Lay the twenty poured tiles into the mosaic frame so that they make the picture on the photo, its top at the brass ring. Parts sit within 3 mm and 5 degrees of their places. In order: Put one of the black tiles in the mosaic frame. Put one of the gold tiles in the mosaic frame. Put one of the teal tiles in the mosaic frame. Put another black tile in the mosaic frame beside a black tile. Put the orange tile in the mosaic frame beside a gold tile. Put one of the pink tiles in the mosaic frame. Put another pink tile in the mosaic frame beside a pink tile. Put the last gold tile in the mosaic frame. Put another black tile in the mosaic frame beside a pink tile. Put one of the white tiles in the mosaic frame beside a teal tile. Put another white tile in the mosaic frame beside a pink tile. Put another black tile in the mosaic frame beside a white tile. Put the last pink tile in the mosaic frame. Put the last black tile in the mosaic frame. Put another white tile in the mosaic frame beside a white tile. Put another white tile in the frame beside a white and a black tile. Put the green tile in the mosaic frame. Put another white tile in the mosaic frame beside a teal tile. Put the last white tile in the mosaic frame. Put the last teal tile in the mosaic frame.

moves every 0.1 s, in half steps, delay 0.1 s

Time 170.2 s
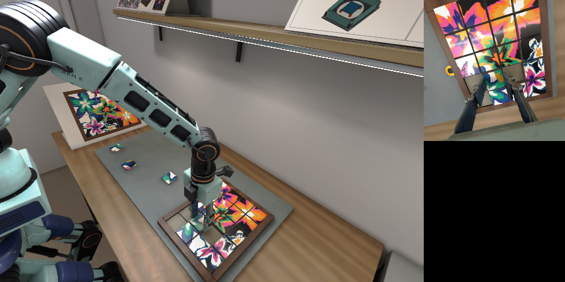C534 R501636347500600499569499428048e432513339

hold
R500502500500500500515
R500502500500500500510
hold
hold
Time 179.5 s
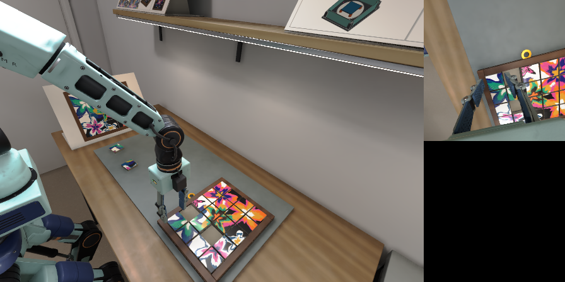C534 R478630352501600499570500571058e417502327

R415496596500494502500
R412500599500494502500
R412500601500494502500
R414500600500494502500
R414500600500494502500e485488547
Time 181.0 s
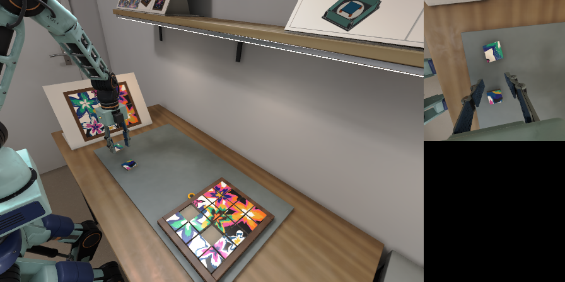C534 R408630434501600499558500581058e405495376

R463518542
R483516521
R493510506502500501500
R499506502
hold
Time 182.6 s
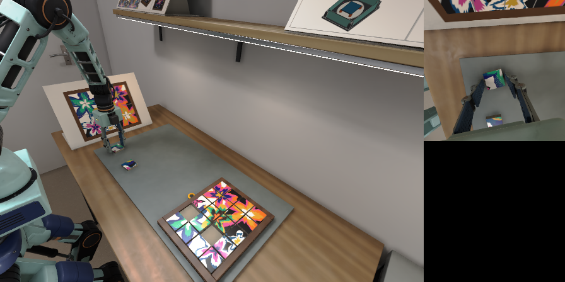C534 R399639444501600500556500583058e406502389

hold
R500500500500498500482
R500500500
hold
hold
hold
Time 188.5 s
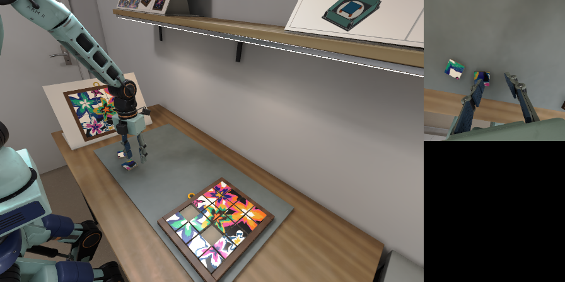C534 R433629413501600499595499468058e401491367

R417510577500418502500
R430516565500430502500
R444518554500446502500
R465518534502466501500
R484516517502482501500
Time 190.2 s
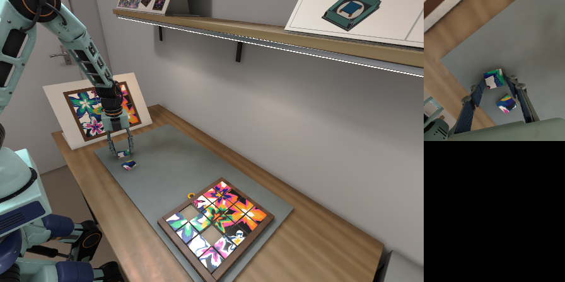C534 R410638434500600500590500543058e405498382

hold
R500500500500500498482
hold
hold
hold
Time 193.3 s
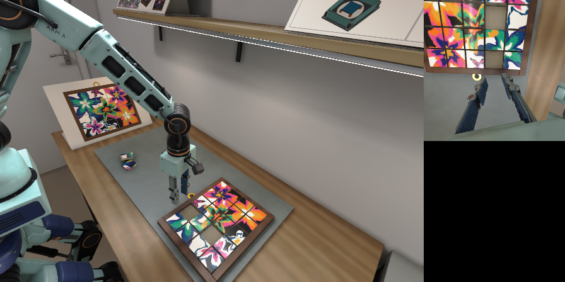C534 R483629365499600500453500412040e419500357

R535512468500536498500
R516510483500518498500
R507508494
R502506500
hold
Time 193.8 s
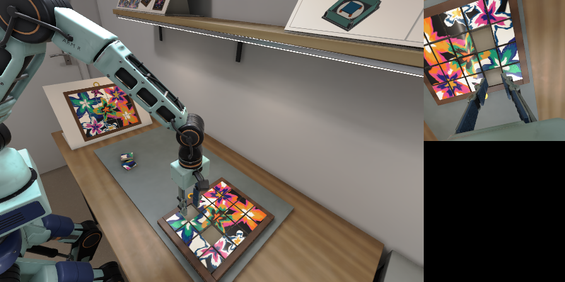C534 R492632357499600500428499431040e425505357

hold
hold
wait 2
R494492508500494500518
R484482517500484500500
R462482537498464499500
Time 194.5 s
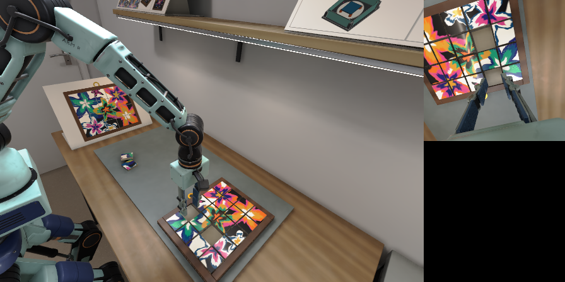C534 R491632357499600500430499429040e424505357

R444486554496442499500
R429492568494428500500
R422496574494422501500
R420500576492420502500e462478514
R421500578493418504500e465480515
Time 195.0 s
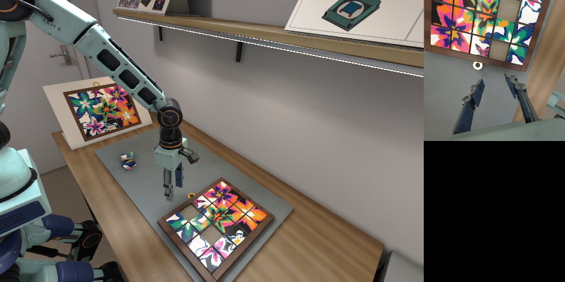C534 R476629372502600496477496403058e414497361

R420500576493420504500e468484521
R419500579493420506500
R420500576493420506500
R420502576492420508500
R420502576492420508500
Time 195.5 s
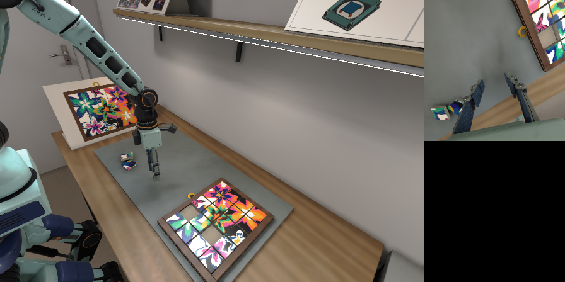C534 R454629394504599490552489415058e404492367

R421500578492420508500
R420500576492420508500
R420502576490420511500
R422504576490422511500
R426506573490424511500
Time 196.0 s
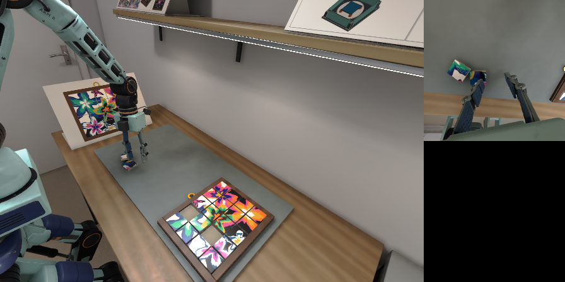C534 R432629415506599485597490477058e400493375

R432508565490434511500
R447510551492448510500
R467510531496466507500
R484508517499484504500
R495508505500494502500
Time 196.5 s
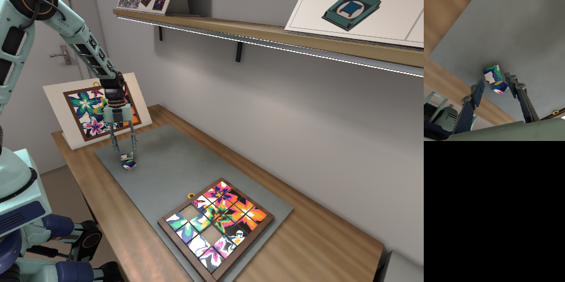C534 R416631430508598480595499532058e402498385

R499506502
hold
hold
hold
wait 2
R501518496
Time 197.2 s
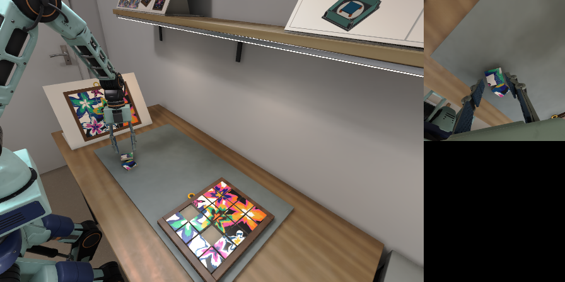C534 R415632431508598481594500535058e402498386

R502534493502502500500
R502530493
R501514498502500500500
R502506500
hold
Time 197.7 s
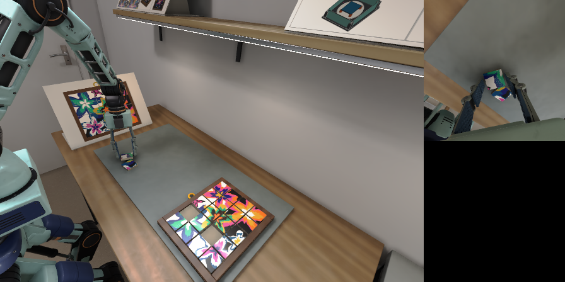C534 R416638430508598482594499534058e404500388

R500500500
R500500500500500500482
R500500500
hold
hold
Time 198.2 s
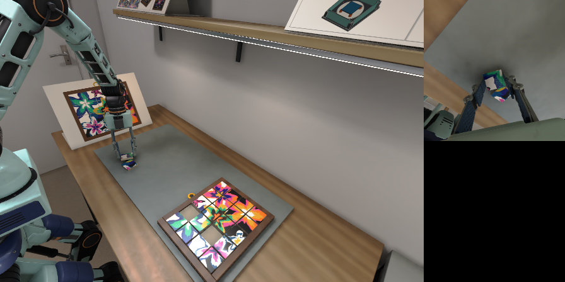C534 R416638430508598482594499534049e404500389

hold
hold
hold
hold
R499486502e501496489
R499472502
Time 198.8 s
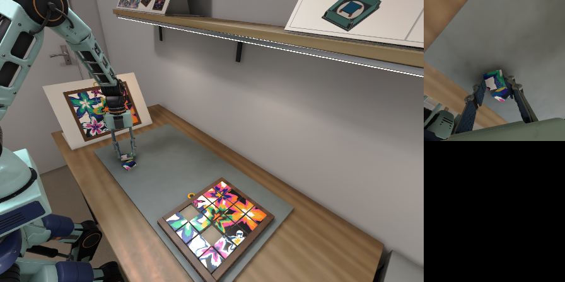C534 R416638430507598482594499534048e404500389

R505466497500506500500
R514468488501516498500
R535474466505536495500
R556480444508556492500
R571488432510570491500
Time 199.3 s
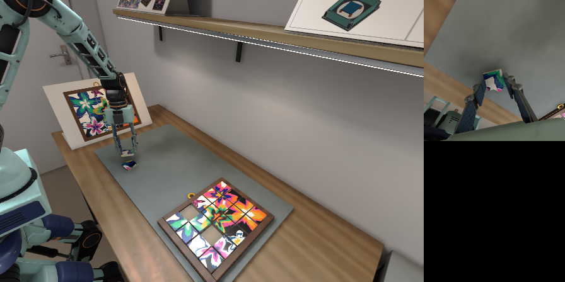C534 R421630425507598483599495515048e402496382

R578494426508578490500
R578498424508580490500
R578500424508578490500
R580498424508580492500
R580498424508580492500
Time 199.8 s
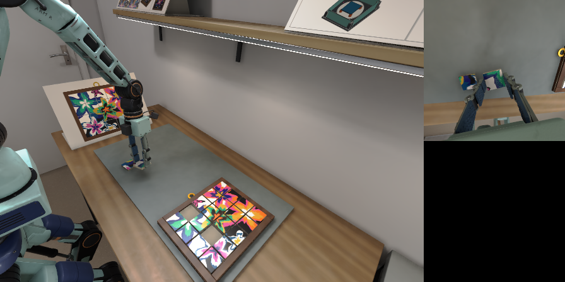C534 R442629404505599488582489443048e401492371

R580500426508578492500
R580500424507580494500
R580500424507580494500
R578500424507580494500
R578500424507580496500e537516474
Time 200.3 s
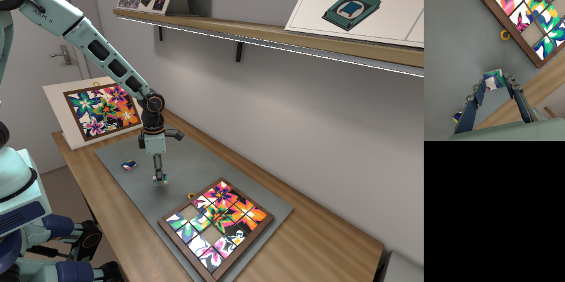C534 R462628385503600492526492404048e407494364

R580500424505580497500e541520473
R580504424505580497500e542526479
R576506427506578499500
R567510437504566499500
R555512449502554500500
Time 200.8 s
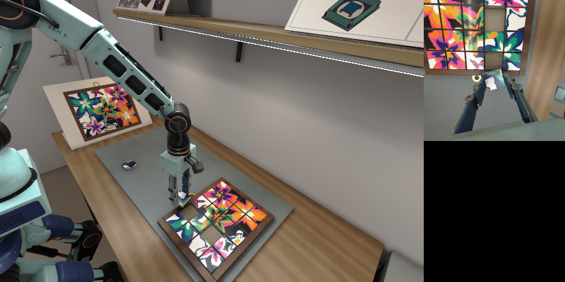C534 R483629365500600497451498413048e419500358

R533512469501534498500
R514510484501516498500
R505508495
R502506500
hold
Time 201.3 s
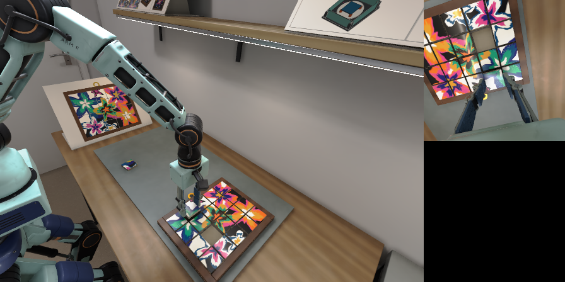C534 R492632357500600499428500430048e425505357

R498500500500500500500
R500500500
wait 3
R500508500
R500514500500502500500
R500514500
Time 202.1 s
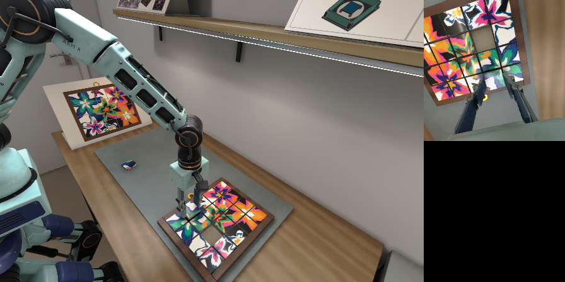C534 R492633357500600499428500430048e425505357

R500510500
hold
hold
R500504500498500500515
R500504500498500500510
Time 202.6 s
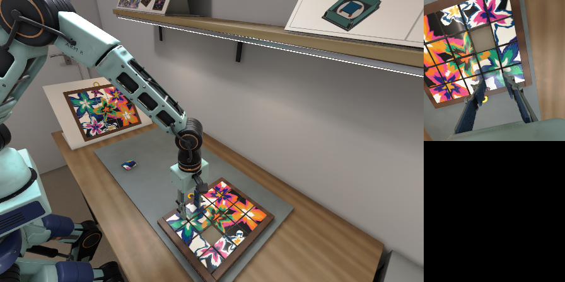C534 R492635357500600499428500431048e426506357

hold
R500502500
hold
hold
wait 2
R500494500
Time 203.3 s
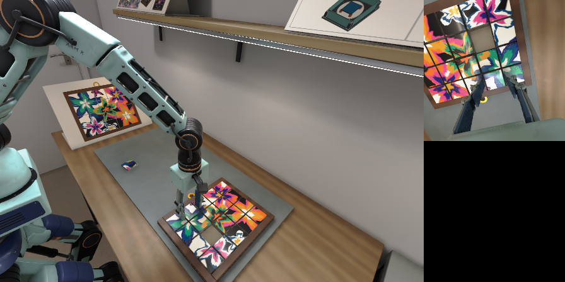C534 R492635356500600499428499431058e426506357

R499484502
R494476508
R481474515500498500500
R458478536500496500500
R434482556500496500500
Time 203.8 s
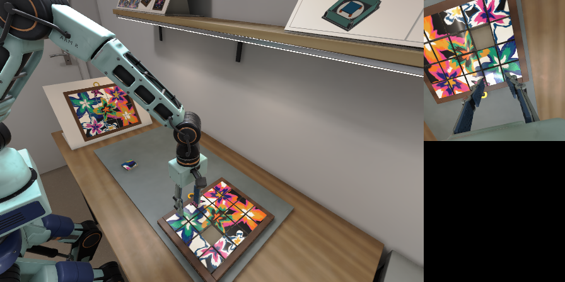C534 R490631358500600499428499430058e423504358

R417490571500494500500
R410496577500494502500
R409500579500494502500
R409500581500494502500
R407500580500494502500
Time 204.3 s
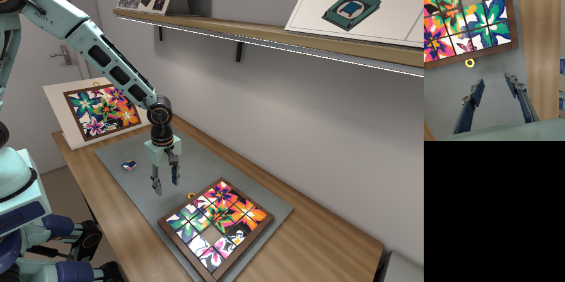C534 R468629377501600499432500427058e409494365

R407500580500494502500
R407500580500494502500
R409502579502494501500
R408506577502494501500
R412510576500494502500e475498523
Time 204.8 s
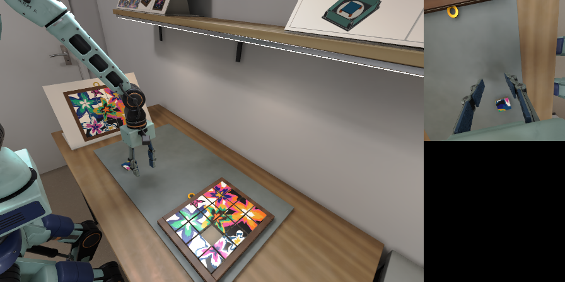C534 R443629399501600499436500423058e395490372

R424516565500494502500e486502524
R437520553e492506527
R461518533500498502500
R482516517
R493512506
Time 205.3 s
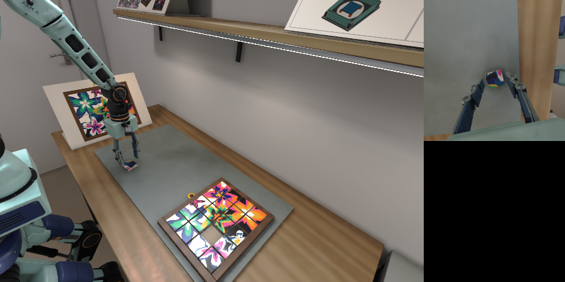C534 R424633415500600499439499420058e391490379

R498508500
hold
hold
hold
hold
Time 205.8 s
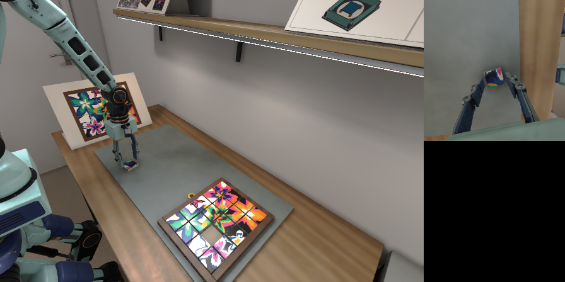C534 R423635416500600499440499420058e392491380

hold
R500510502
R500520502
R500520500
R500514498
R500506500502498500500
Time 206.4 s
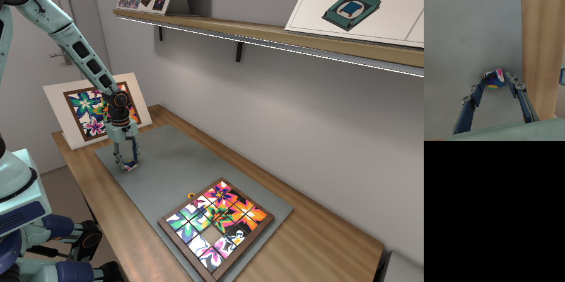C534 R423638416500600499440499420058e394493382

hold
hold
hold
R498500500500500500482
hold
R500500500
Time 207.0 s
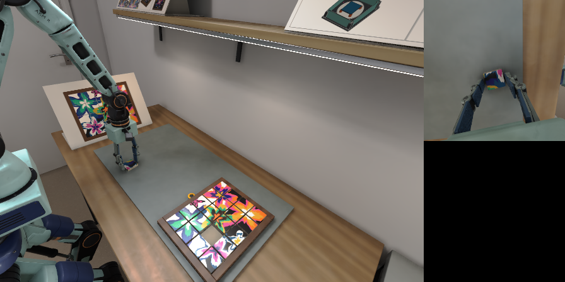C534 R423639416500600500440500420058e394493382

hold
hold
hold
hold
hold
R500488500
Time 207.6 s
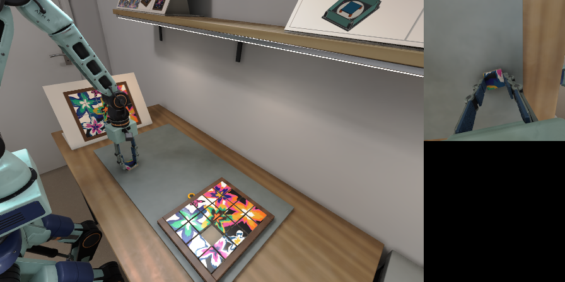C534 R423639416500600500440500420048e394493382

R501474498
R506464492
R517462485500502500500
R541468465
R564476442498504500500
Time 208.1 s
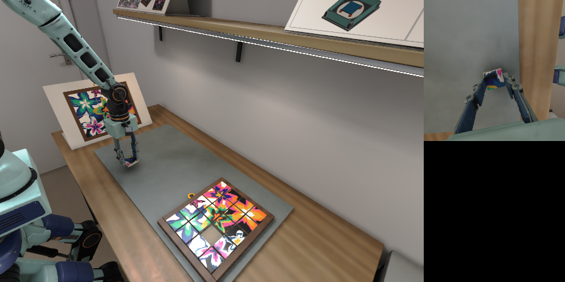C534 R426631413500600500440500420048e391490377

R582486427
R589494421500504500500
R589500419500506500500
R591500419500506498500
R591500419498504499500
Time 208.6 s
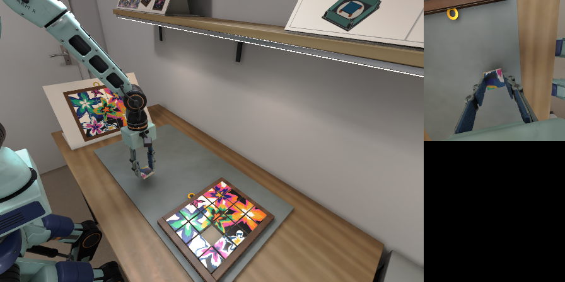C534 R448628393499600500436500423048e398490369

R590500417498504499500
R589500419500506498500
R591500419e550524469
R591500419500504498500e551528466
R591500419500506498500e552530468
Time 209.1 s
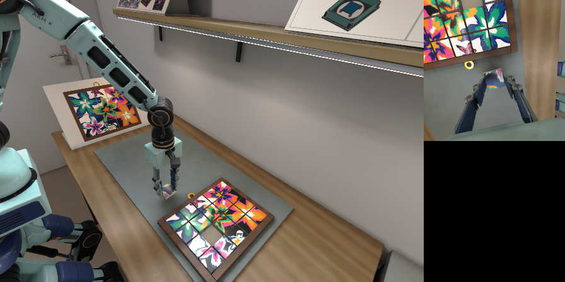C534 R473628370499600500433499426048e411495362

R591500419
R591502421500504498500
R591504419500506498500
R587506422
R575508431500504498500
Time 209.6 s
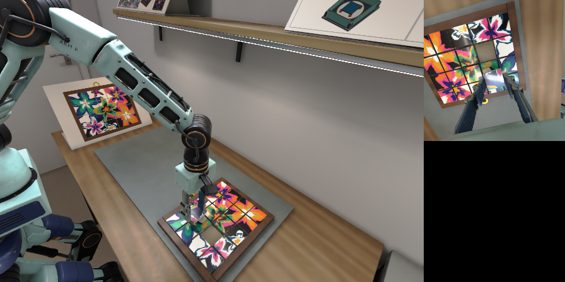C534 R498629348499600500430499429048e426506353

R560510445
R537510468498502499500
R519510485
R507508494
R501506498
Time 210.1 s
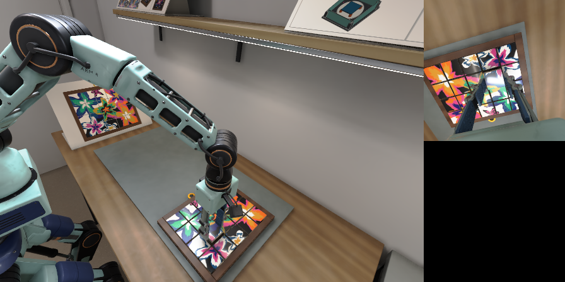C534 R509631337499600499428499430048e435516348

hold
hold
hold
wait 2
R500508502
R500516502
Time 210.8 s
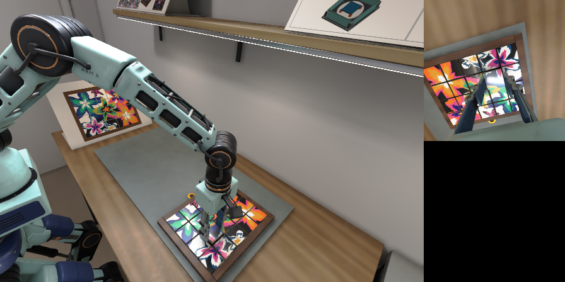C534 R510632337499600499428499430048e436517348

R500516502
R498512500
hold
R500502500
hold
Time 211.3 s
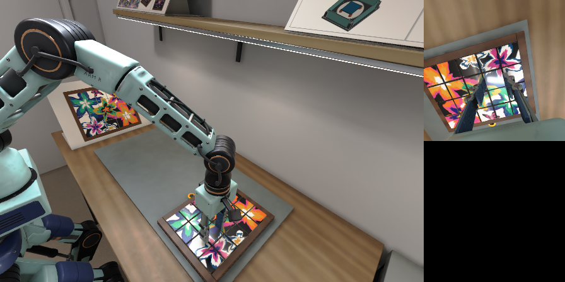C534 R510635337499600499428499430048e437518348

hold
R500502500500500500515
R500502500500500500510
hold
hold
hold
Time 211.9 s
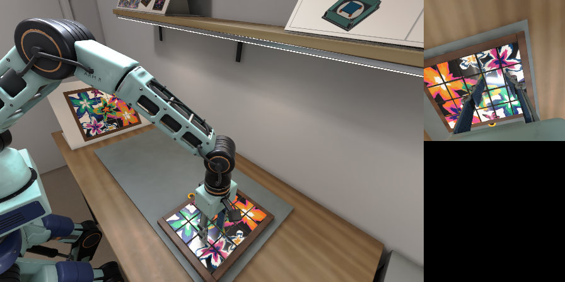C534 R510635337500600499428499430058e437518348

hold
R500490500
R500478500500500500514
R496470501
R488466501500500500527
R467448500
R447432501500500500520
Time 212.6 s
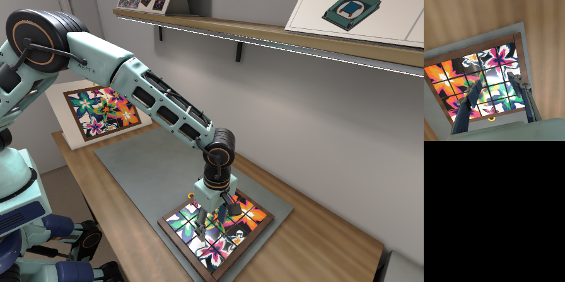C534 R509631338500600499428499430072e434514348

R427422504
R415424505500500502521
R402424505
R398426504500500502521
R404436504
